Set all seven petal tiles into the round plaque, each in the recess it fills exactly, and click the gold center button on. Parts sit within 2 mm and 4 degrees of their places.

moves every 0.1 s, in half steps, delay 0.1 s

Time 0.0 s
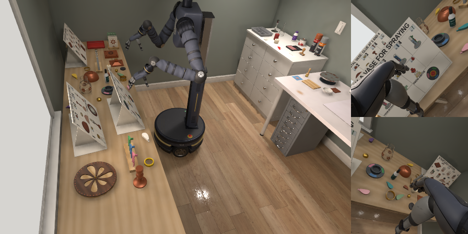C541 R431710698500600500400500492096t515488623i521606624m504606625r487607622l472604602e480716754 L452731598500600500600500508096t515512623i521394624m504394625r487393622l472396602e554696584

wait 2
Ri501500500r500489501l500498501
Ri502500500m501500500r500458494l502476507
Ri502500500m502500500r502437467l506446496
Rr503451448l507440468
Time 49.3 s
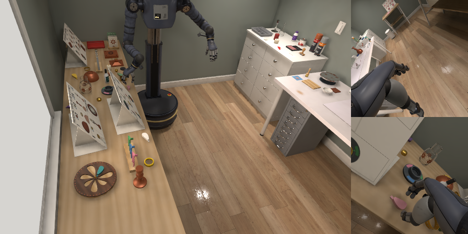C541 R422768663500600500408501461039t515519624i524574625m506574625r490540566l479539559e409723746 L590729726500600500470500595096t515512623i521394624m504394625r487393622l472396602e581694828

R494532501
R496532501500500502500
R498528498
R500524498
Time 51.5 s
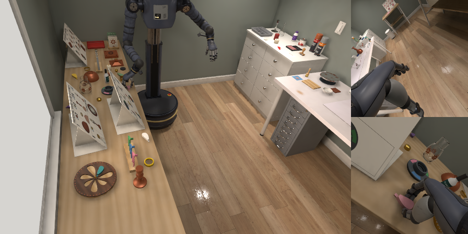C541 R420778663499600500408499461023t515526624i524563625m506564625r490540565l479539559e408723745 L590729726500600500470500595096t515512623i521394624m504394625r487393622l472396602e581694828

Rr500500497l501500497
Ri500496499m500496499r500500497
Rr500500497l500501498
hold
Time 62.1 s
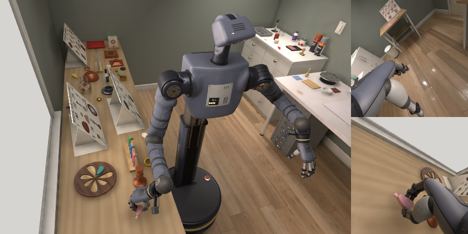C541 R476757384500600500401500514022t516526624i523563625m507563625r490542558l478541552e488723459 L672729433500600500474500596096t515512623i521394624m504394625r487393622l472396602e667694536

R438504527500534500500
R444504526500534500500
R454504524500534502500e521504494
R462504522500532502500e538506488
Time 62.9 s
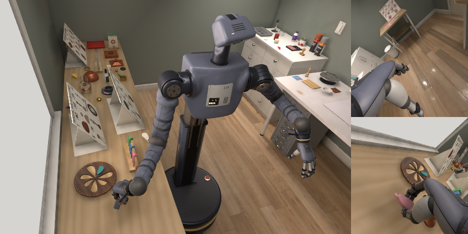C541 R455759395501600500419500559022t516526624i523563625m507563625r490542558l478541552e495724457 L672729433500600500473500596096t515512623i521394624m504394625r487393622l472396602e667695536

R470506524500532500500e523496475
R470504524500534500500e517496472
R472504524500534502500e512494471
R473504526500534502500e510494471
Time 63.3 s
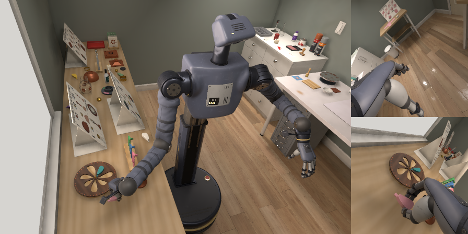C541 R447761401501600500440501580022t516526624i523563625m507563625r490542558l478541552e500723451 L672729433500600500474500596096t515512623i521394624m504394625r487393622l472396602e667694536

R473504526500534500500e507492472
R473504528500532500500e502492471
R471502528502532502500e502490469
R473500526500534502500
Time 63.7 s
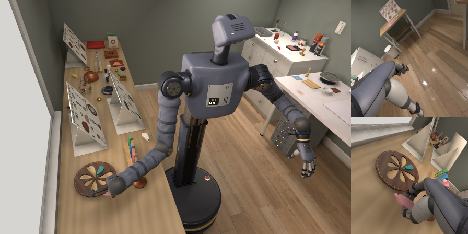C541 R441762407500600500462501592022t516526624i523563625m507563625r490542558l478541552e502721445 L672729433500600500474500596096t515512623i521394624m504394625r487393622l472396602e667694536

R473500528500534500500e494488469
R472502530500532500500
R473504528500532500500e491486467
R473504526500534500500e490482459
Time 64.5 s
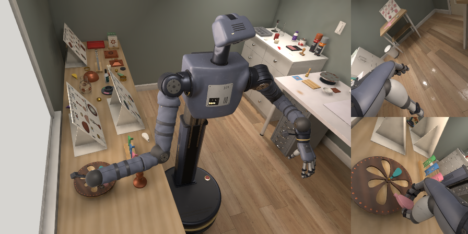C541 R430763418500600500509500600022t515526624i524563625m507563625r490542558l478541552e497715430 L672729433500600500473500596096t515512623i521394624m504394625r487393622l472396602e667695536

R479502519500524500500
R485500515500518500500e482486483
R490500512500512500500
R495500505500506500500e495490487
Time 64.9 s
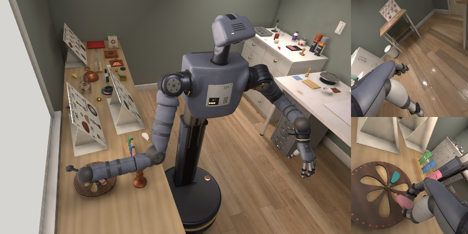C541 R424764423500600500530500595022t515526624i524563625m507563625r490542558l478541552e492711425 L672729433500600500474500596096t515512623i521394624m504394625r487393622l472396602e667694536

hold
Rt501507498
hold
hold
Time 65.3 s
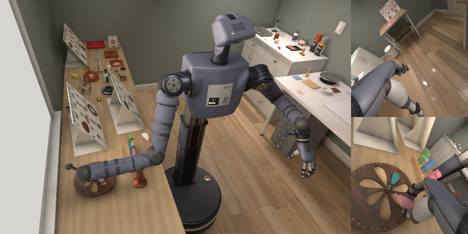C541 R424764424500600500533500594022t515526624i524563625m507563625r490542558l478541552e492710424 L672729433500600500473500596096t515512623i521394624m504394625r487393622l472396602e667694536

R499504506502502502500
R500508510503502504500e507498493
R501514514503502505500e512494487
R501520516506502507500e512494487
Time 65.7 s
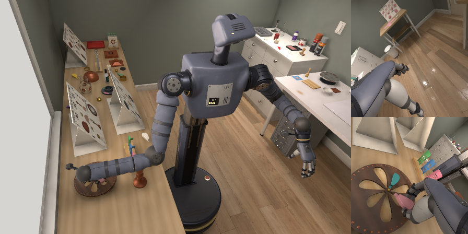C541 R423765425499600501534499594022t515526624i524563625m507563625r490542558l478541552e492709423 L672729434500600500474500596096t515512623i521394624m504394625r487393622l472396602e667695536

R501522516506502507500e508494490
R500522512505502505500
R500522508
R499520504
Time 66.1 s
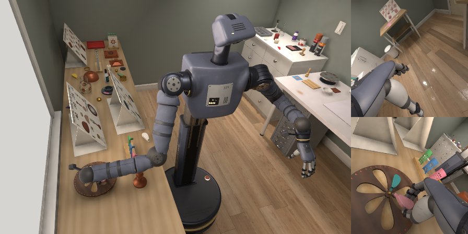C541 R423769428495600505535498594022t515526624i524563625m507563625r490542558l478541552e494708421 L672729433500600500474500596096t515512623i521394624m504394625r487393622l472396602e667694536

R500514500
R500508500
R500504500
hold
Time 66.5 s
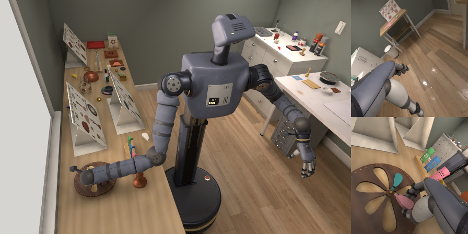C541 R423773429494600505535497594022t515526624i524563625m507563625r490542558l478541552e493709422 L672729433500600500474500596096t515512623i521394624m504394625r487393622l472396602e667694536

hold
R500500500500498500500
R498502498
R500502498500498500500
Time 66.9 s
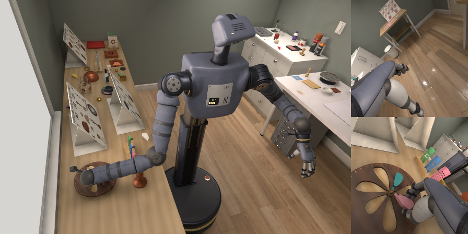C541 R423773429494600505534497594022t515526624i524563625m507563625r490542558l478541552e493709423 L672729434500600500474500596096t515512623i521394624m504394625r487393622l472396602e667694536

R500502500
R500504502
hold
R500500502498500498500
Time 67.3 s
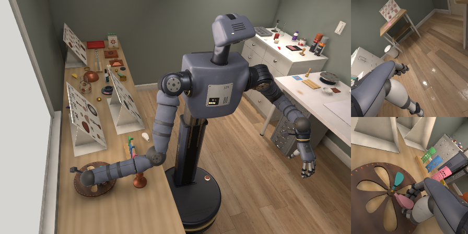C541 R423774429494600505534497594022t515526624i524563625m507563625r490542558l478541552e493709423 L672729433500600500474500596096t515512623i521394624m504394625r487393622l472396602e667694536

R502500500497500495500
R500500500497500495500
R498500500497500495500
R498500502497500495500
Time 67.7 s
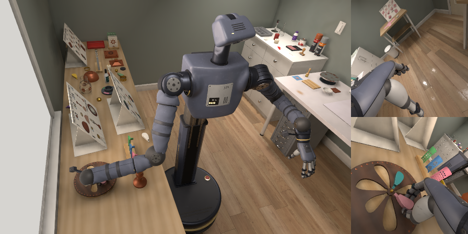C541 R423774429497600503534498594022t515526624i524563625m507563625r490542558l478541552e492709423 L672729433500600500474500596096t515512623i521394624m504394625r487393622l472396602e667694536

R498500502497500495500
hold
hold
hold
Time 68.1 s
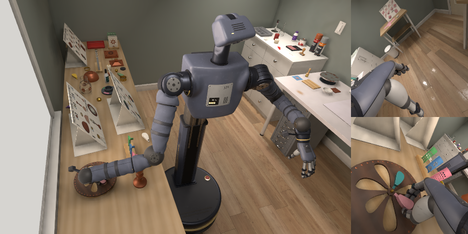C541 R423774429500600501534499594022t515526624i524563625m507563625r490542558l478541552e491709423 L672729434500600500474500596096t515512623i521394624m504394625r487393622l472396602e667694536

hold
R500500498
R500502498
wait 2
R500504500
hold
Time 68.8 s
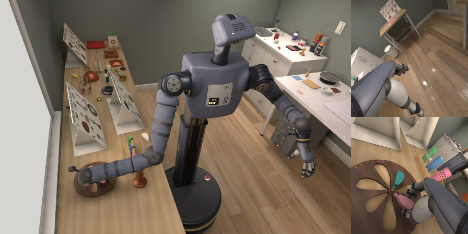C541 R423774429500600501534499594022t515526624i524563625m507563625r490542558l478541552e491709423 L672729434500600500474500596096t515512623i521394624m504394625r487393622l472396602e667694536

hold
Rt501503500i500498500m500498500
Rt500501500i500499500m500499500
Rt500498500i500501500m500501500
Rt500497500i500503500m500503500
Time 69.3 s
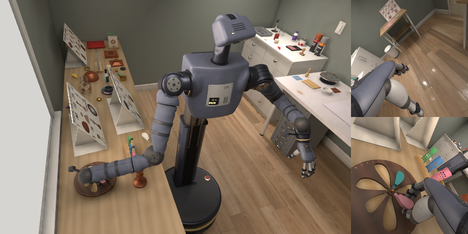C541 R423774429500600501534499594023t515526624i524563626m507564625r490542558l478541552e491709423 L672729434500600500474500596096t515512623i521394624m504394625r487393622l472396602e667694536

Rt500496500i500504500m500504500
Rt500494500i500508500m500508500r500500502l500500502
Rt500493501i500509500m500508500r500500503l501498503
Rt500493501i500508500m500507500r500500504l500499505
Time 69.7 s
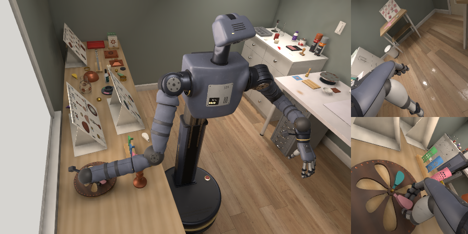C541 R423774429500600501534499594029t515524624i524568625m507568625r490542558l478541553e491709423 L672729434500600500474500596096t515512623i521394624m504394625r487393622l472396602e667694536

Rt500493501m499504500r500500503l500499504
Ri500499500m500499500l500500503
Rt499494500r500500502
Rr500500502l501500502
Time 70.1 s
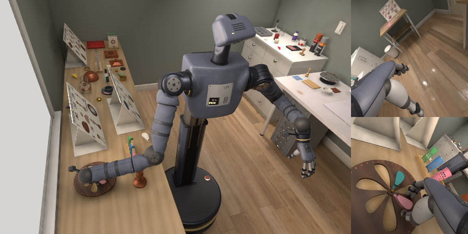C541 R423774429500600501534499594040t515520624i524575625m506575625r490542562l478539558e491709423 L672729434500600500474500596096t515512623i521394624m504394625r487393622l472396602e667694536

Rt499495501i500499500m500499500
Rr500499501
Rr500499501
R500504498e498506509
Rr500499501e494520530
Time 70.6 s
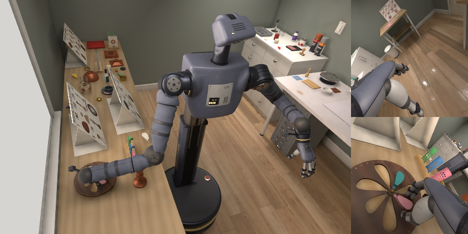C541 R423774429500600501534499594039t515518625i524573625m507573625r490541565l479539560e491709423 L672729434500600500474500596096t515512623i521394624m504394625r487393622l472396602e667694536

Rt500497500e489528545
Re486526550
Re482522551
Rt500498500e478520552
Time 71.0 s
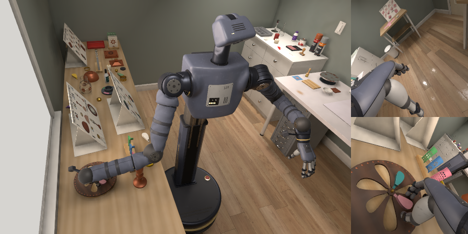C541 R423774429500600501534499594040t515517625i524573625m507572625r490540566l479539560e489714431 L672729434500600500474500596096t515512623i521394624m504394625r487393622l472396602e667694536

R500502500t500499500e479516545
R498494500
R498480498e501498494
R503458493t500503500e519488463
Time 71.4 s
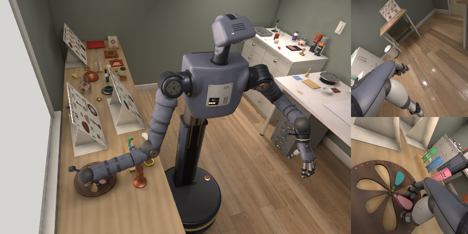C541 R423773429500600501534499594041t515517624i524573625m507572625r490540566l479539560e486717439 L672729434500600500473500596096t515512623i521394624m504394625r487393622l472396602e667695536

R510448490500498500500t500504500e533484450
R520460486500486500500t500504500
R525478481502476500500
R527488474502470500500
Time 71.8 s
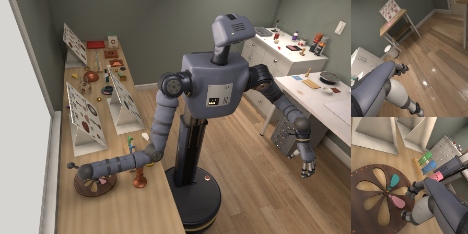C541 R425764427500600500529499596037t515520625i524573625m507572625r490540566l479539560e492715432 L672729433500600500473500596096t515512623i521394624m504394625r487393622l472396602e667695536

R532492467500466500500
R534492465500466500500
R534492465500466500500
R534492465500466500500
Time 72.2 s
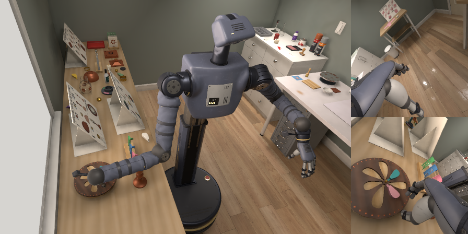C541 R431762421500600501508499600037t515521625i524573625m507572625r490540566l479539560e500717434 L672729434500600500473500596096t515512623i521394624m504394625r487393622l472396602e667695536

R534492466500466498500
R532494467500466498500
R534496466498466500500
R536496464498466500500
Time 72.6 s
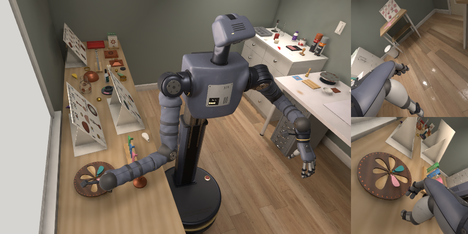C541 R439760412501600501479499598037t515521625i524573625m507572625r490540566l479539560e507718437 L672729434500600500474500596096t515512623i521394624m504394625r487393622l472396602e667695536

R535496462500466500500e520506518
R536496464500466500500e508510527
R536496466500466498500e501512535
R538494466500466498500e497512533
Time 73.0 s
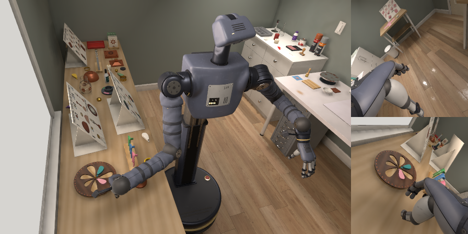C541 R447759404500600501454499589037t515521625i524573625m507572625r490540566l479539560e512720441 L672729433500600500474500596096t515512623i521394624m504394625r487393622l472396602e667694536

R540492465498466500500e494510530
R542492467498466500500e492510530
R543492469500468498500e487508527
R545492470500466498500e486506523
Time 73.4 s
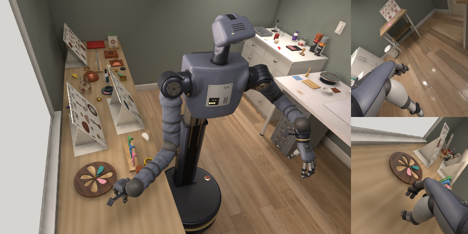C541 R456758397500600500433499574037t515521625i524573625m507572625r490540566l479539560e511722448 L672729433500600500474500596096t515512623i521394624m504394625r487393622l472396602e667695536

R545492470500466498500
R542492475498466498500e494504520
R540492477498466500500
R543494479500466500500
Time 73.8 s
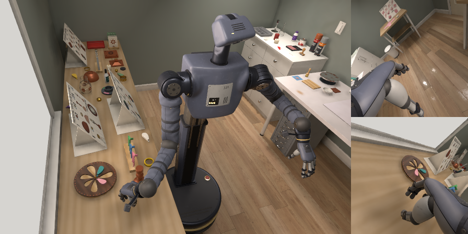C541 R466756390501600500416500554037t515521625i524573625m507572625r490540566l479539560e509723453 L672729433500600500474500596096t515512623i521394624m504394625r487393622l472396602e667694536

R545496479500466498500e501504514
R547496478500466500500e489504517
R547494480500466500500
R547492482500466498500
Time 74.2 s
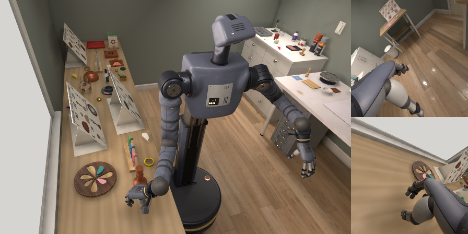C541 R476755386500600501405500530037t515521625i524573625m507572625r490540566l479539560e508724456 L672729434500600500473500596096t515512623i521394624m504394625r487393622l472396602e667695536

R550492484500466498500
R551490481498466500500
R553490479498466500500
R552492477500466500500
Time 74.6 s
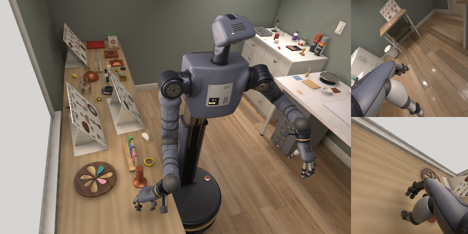C541 R487753382500600500400500504037t515521625i524573625m507572625r490540566l479539560e509724459 L672729434500600500474500596096t515512623i521394624m504394625r487393622l472396602e667694536

R551494479500466498500e496500501
R551494481500466498500
R552494483500466500500
R554492483500466500500
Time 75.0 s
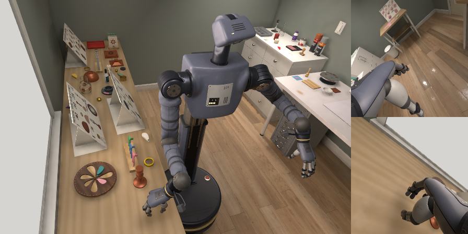C541 R497751378500600500402500481037t515521625i524573625m507572625r490540566l479539560e509724459 L672729433500600500474500596096t515512623i521394624m504394625r487393622l472396602e667694536

R553492481500466498500
R551494479500466498500
R551494479498466500500
R551492481498468500500
